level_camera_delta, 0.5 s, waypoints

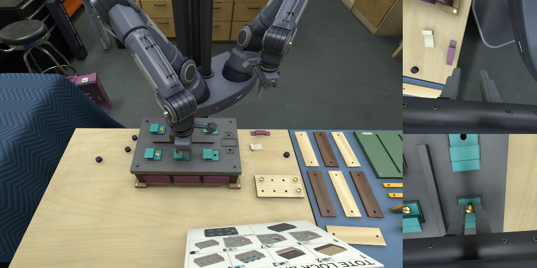R -59 607 371, 0 100 0, -2 0 -100, 14. L 235 568 620, 0 100 0, -15 0 99, 30. Base. Camera 770, -1 81 59, 100 1 0

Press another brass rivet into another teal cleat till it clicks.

R500519500500500500495 L500500500 B500500500
